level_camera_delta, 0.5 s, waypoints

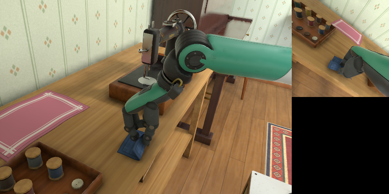R 31 393 455, 18 98 -9, -89 20 40, 0, tips 21 58 152, 23 78 154, 9 55 79. Camera 424, 4 50 87, 100 -8 0

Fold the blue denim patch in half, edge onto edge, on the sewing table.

R480500509483500468501t501510496i501489497m500500500
